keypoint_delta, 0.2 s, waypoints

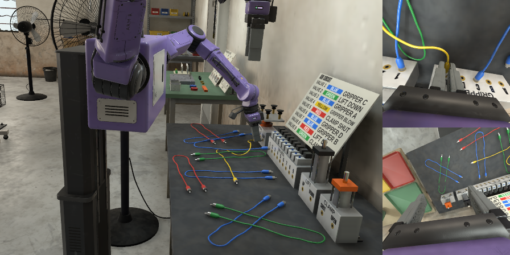R 158 82 906, 0 100 0, 8 0 100, 94. L 313 497 1484, 28 96 3, -8 -1 100, 11. Base. Camera 541, 2 30 95, 100 -5 0

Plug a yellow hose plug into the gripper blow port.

R501500501 L506501502501500488499500510 B500500500
